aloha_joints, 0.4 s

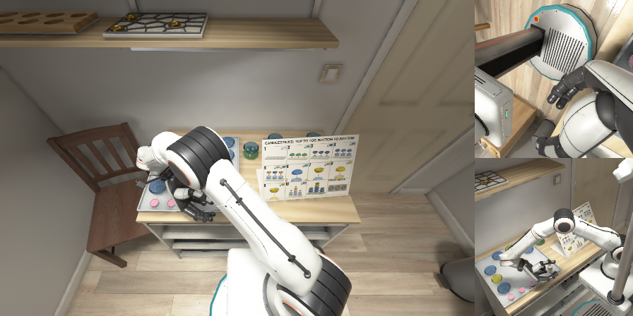R joints -50 52 81 -50 124 -67, 324 261 157, -36 -93 0, -22 9 -97, 65, tips 21 23 177, 33 109 178, 9 110 178, -14 57 94, -30 55 85. Torso joints 586. Base. Head 0 50. Camera 18 159 828, 64 0 -77, 0 -100 0
[-0.867, 0.911, 1.421, -0.881, 2.169, -1.171, 0.48, 0.021, 0.023, 0.177, 0.033, 0.109, 0.178, 0.009, 0.110, 0.178, -0.014, 0.057, 0.094, -0.030, 0.055, 0.085, 0.586, 0.000, 0.000, 0.000, -0.001, 0.881]

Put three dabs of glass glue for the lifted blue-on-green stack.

[-0.944, 0.912, 1.505, -0.947, 2.123, -1.332, 0.48, 0.021, 0.023, 0.177, 0.033, 0.109, 0.178, 0.009, 0.110, 0.178, -0.014, 0.058, 0.093, -0.030, 0.055, 0.085, 0.586, 0.000, 0.000, 0.000, -0.002, 0.881]
